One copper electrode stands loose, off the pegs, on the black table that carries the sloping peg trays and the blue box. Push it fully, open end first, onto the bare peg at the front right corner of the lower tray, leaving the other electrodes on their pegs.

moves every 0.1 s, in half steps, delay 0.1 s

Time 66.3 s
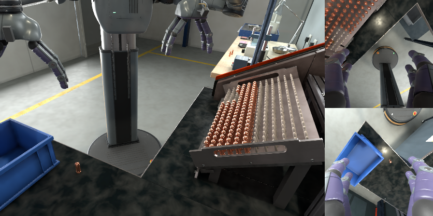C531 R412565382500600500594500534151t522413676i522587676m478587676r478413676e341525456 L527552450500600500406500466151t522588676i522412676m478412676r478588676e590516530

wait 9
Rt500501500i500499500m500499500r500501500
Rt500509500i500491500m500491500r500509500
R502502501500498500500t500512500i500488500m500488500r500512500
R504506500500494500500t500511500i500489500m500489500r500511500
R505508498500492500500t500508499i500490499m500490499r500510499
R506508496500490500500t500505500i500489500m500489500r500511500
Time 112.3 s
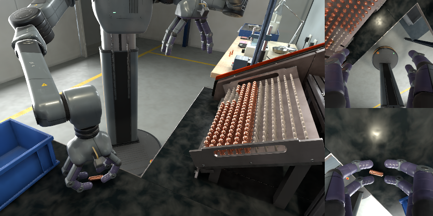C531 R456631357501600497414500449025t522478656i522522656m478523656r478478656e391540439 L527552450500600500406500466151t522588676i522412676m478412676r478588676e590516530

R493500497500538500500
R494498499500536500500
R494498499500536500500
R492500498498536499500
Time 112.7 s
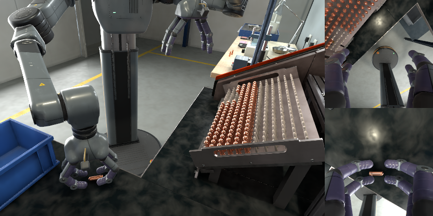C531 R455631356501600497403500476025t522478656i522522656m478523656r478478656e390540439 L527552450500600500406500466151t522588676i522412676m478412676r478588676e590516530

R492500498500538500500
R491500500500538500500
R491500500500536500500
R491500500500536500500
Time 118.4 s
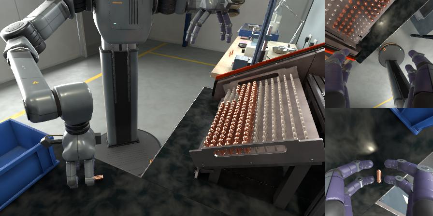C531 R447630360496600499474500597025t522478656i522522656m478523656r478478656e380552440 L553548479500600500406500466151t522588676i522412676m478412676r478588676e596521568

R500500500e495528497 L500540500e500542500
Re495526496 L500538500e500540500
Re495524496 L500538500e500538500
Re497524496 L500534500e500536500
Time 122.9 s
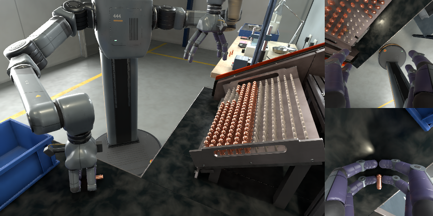C531 R448638361497600499474500597002t522489656i522510656m478515656r478485655e378567439 L553567479500600500406500466151t522588676i522412676m478412676r478588676e596540568

Rt500504500
Rt500504500i500498500
Rt500500498i500498498m500497499r500502499
Rt500501497i500496497m500496498r500504498
R500502500m500495498r500505498
Ri500496497
Rt500502499i500496498
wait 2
R500494500
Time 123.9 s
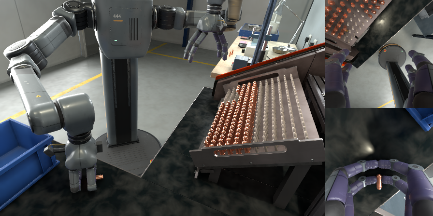C531 R448638361497600499474500597000t522491655i522506655m478514655r478486655e378567439 L553567479500600500406500466151t522588676i522412676m478412676r478588676e596540568

R498486499t500501500i500498500m500498500r500502500
R498480499i500498499m500498499
R500482500r500502499
R499490502
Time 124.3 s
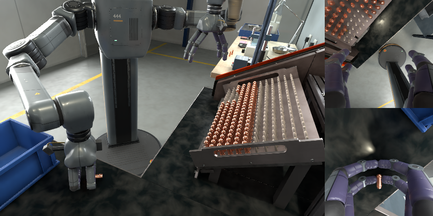C531 R448636361497600499474500597000t522490656i522507656m478515656r478485656e378566439 L553567479500600500406500466151t522588676i522412676m478412676r478588676e596540568

R499496502
Ri500498499
hold
Rt500501499i500499499
R502492501496498500500
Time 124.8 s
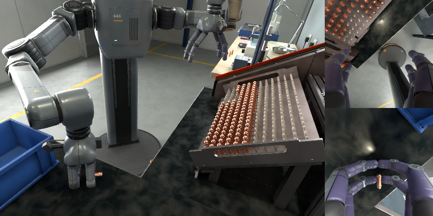C531 R448634361497600499474500597000t522490656i522506656m478515656r478485656e378566439 L553567479500600500406500466151t522588676i522412676m478412676r478588676e596540568

R503484499492496503500
R501480498489496504500i500498499
R501476498489496506500
R504474497489494506500
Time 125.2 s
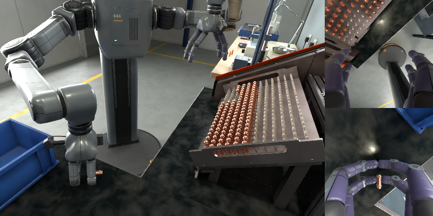C531 R448632360495600494472504596000t522490655i522507655m478515656r478485656e376565439 L553567479500600500406500466151t522588676i522412676m478412676r478588676e596540568

R506472496487494505500
R509470495487494505500
R509468495486494507500
R511468494486492507500
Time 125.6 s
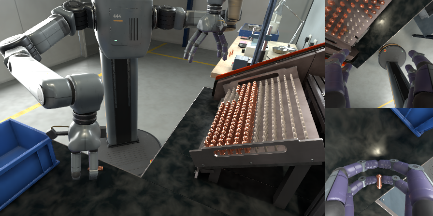C531 R449625359492598484468513594000t522490655i522507655m478515656r478485656e374562439 L553567479500600500406500466151t522588676i522412676m478412676r478588676e596540568

R515466492484492506500
R519466491483494508500
R522466490483492508500
R527466490483492508500
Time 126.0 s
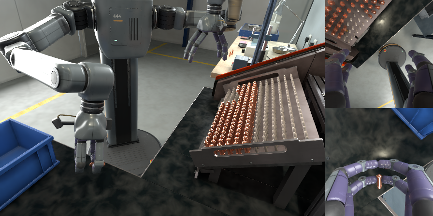C531 R452618357488595471462522590000t522490655i522507655m478515656r478485656e374559438 L553567479500600500406500466151t522588676i522412676m478412676r478588676e596540568

R529466489481492507500
R533466491481492507500
R537468493481492509500
R541466493481490509500
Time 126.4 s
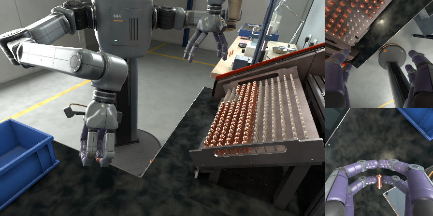C531 R459610354485589458455532583000t522490655i522507655m478515656r478485656e377557437 L553567479500600500406500466151t522588676i522412676m478412676r478588676e596540568

R545466493481490509500
R546470495481492509500
R552472498479492508500
R553476500479490508500
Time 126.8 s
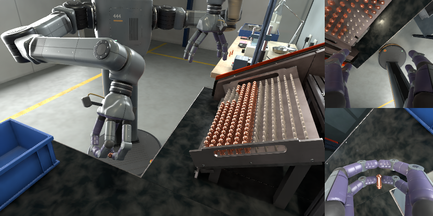C531 R468603352483581444447540574000t522490655i522507655m478515656r478485656e384554435 L553567479500600500406500466151t522588676i522412676m478412676r478588676e596540568

R556474502479490508500
R557476507479490508500
R557478511478490510500
R558480512478490510500e542476495
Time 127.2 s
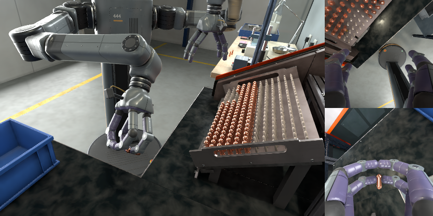C531 R481597352483569430439548563000t522490655i522507655m478515656r478485656e392551434 L553567479500600500406500466151t522588676i522412676m478412676r478588676e596540568

R561484515481490509500e546458495
R560486519481490509500e550446497
R560490522479490508500e551448500
R558490523479490508500e554452503
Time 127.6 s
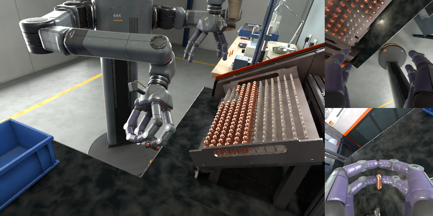C531 R494593355484556419431552550000t522490655i522507655m478515655r478485656e402543433 L553567479500600500406500466151t522588676i522412676m478412676r478588676e596539568

R557492525481492509500e560454508 Le503506499
R553496527481492509500e560454513
R551498528481490507500e559458515
R548498529481490507500e558460518
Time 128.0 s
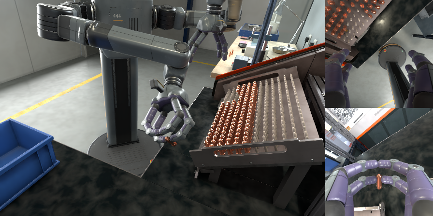C531 R507591360487541410424555536000t522490655i522507655m478515655r478485656e415533435 L553567479500600500406500466151t522588676i522412676m478412676r478588676e596540568

R545500530483492508500e559470521
R542500528483492508500e558474523
R538504527483492508500e553482523
R536506526483492508500e548496520
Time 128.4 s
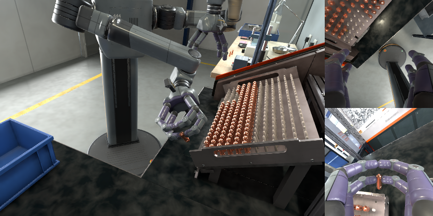C531 R518590366492527404419554522000t522490655i522507655m478515655r478485656e428526439 L553567479500600500406500466151t522588676i522412676m478412676r478588676e596540568

R533506524483492508500
R528508520483492508500
R525508518484492506500
R522508515484494506500
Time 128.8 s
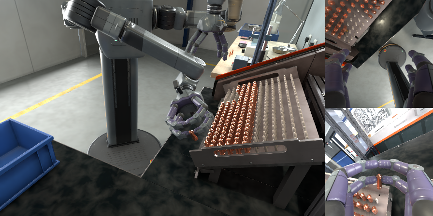C531 R525592371496513401415552510000t522490655i522507655m478515655r478485656e438526443 L553567479500600500406500466151t522588676i522412676m478412676r478588676e596540567

R520508514484494506500
R516508512486492507500
R513506510487494505500
R510506507489494506500
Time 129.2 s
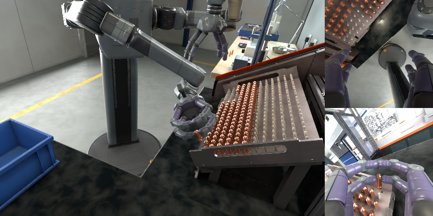C531 R530593374501502400412548499000t522490655i522507655m478515655r478485656e443529446 L553567479500600500406500466151t522588676i522412676m478412676r478588676e596540567

R509506504489494506500
R507504503489496504500
R505504503492496503500
R502502501495496502500
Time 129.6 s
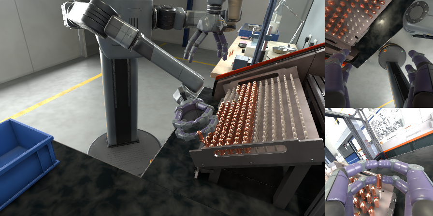C531 R532594376505493400411544492000t522490655i522507655m478515655r478485656e446531447 L553567479500600500406500466151t522588676i522412676m478412676r478588676e596540568

hold
R499500502
hold
hold
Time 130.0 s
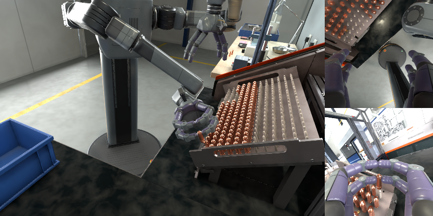C531 R533594376507490401411543489000t522490655i522507655m478515655r478485656e447531448 L553567479500600500406500466151t522588676i522412676m478412676r478588676e596540568

R500500500
R500502500498502499500
R500504500
R500504500496502500500
R500504500494502499500
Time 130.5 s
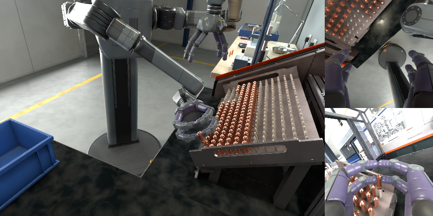C531 R533595376506490401411544490000t522490655i522507655m478515655r478485656e448532448 L553567479500600500406500466151t522588676i522412676m478412676r478588676e596540568

R499506502496502500500
R499506502496502500500
R502506501496502498500
R502504501496502498500
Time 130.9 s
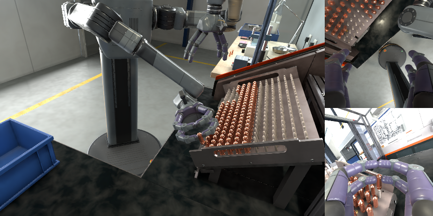C531 R533596376505486401410543490000t522490655i522507655m478515655r478485656e450535449 L553567479500600500406500466151t522588676i522412676m478412676r478588676e596540568

R500504500496502500500
R500504500496502500500
Re510502507
hold
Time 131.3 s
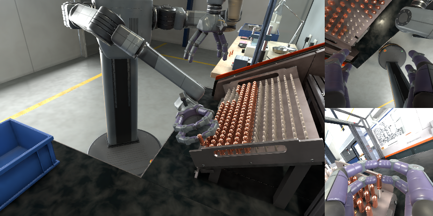C531 R533597376503483402411543490000t522490655i522507655m478515655r478485656e451538450 L553567479500600500406500466151t522588676i522412676m478412676r478588676e596540568

hold
hold
hold
R500502500
R500502500
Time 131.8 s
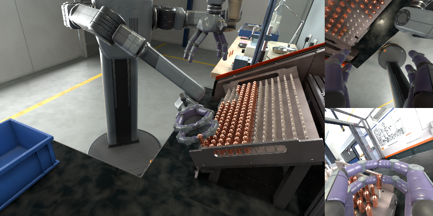C531 R533597376503482402411543490000t522490655i522507655m478515655r478485656e452537451 L553567479500600500406500466151t522588676i522412676m478412676r478588676e596540568

R501502498
R501502498
R501502498
R500502500
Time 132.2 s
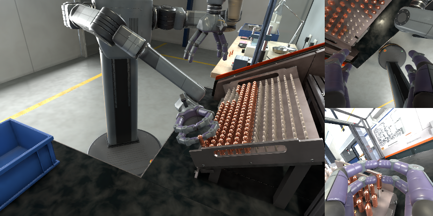C531 R534598376503482402411543490000t522490655i522507655m478515655r478485656e452538451 L553567479500600500406500466151t522588676i522412676m478412676r478588676e596540568

R500502500
R502502501
R503502499
hold
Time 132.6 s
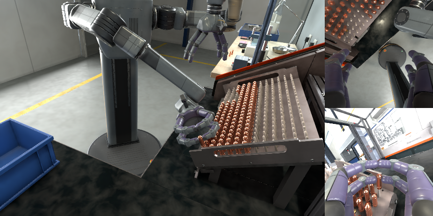C531 R534598376503482402411543490000t522490655i522507655m478515655r478485656e453539451 L553567479500600500406500466151t522588676i522412676m478412676r478588676e596540568

R500502500
R502502501
R502502501
R500504500
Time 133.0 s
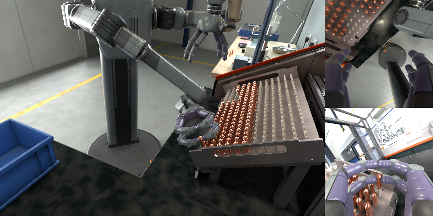C531 R534599376503482402411543490000t522490655i522507655m478515655r478485656e453539452 L553567479500600500406500466151t522588676i522412676m478412676r478588676e596540568

hold
R500500500
hold
hold
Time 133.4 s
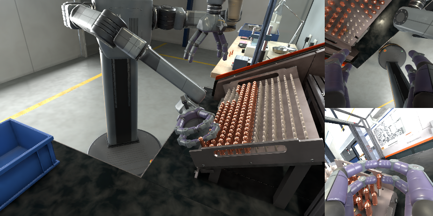C531 R534599375503482402411544490000t522490655i522507655m478515655r478485656e453540452 L553567479500600500406500466151t522588676i522412676m478412676r478588676e596540568

R500500500
hold
R502502501
R503502499
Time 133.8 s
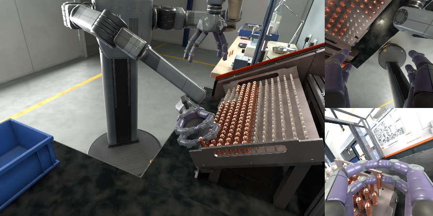C531 R535599375503482402411544490000t522490655i522507655m478515655r478485656e453540452 L553567479500600500406500466151t522588676i522412676m478412676r478588676e596540568

R501502498
R500502500
R500502500
R500502500
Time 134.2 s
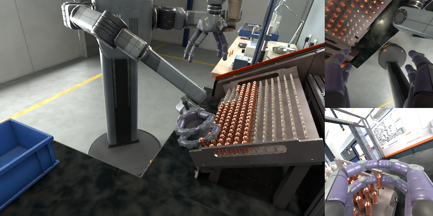C531 R535600375503482402411543490000t522490655i522507655m478515655r478485656e454541452 L553567479500600500406500466151t522588676i522412676m478412676r478588676e596540568

R501502498
hold
R500500500
R500500500
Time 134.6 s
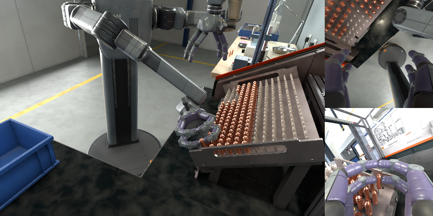C531 R535601375503482402411543490000t522490655i522507655m478515655r478485656e454541453 L553567479500600500406500466151t522588676i522412676m478412676r478588676e596540568

hold
R500500500
hold
hold
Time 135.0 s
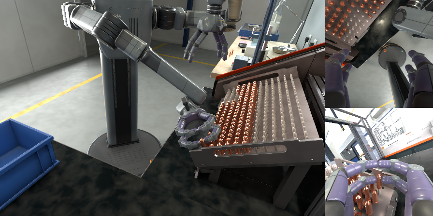C531 R535601375503482402411543490000t522490655i522507655m478515655r478485656e454542453 L553567479500600500406500466151t522588676i522412676m478412676r478588676e596540568

hold
Rt500499499i500500499m500499499r500501499
Rt500494500i500507500m500503500r500497500
Rt500489502i500513501m500506501r500494501
Rt500490501i500514501m500506501r500494501
hold
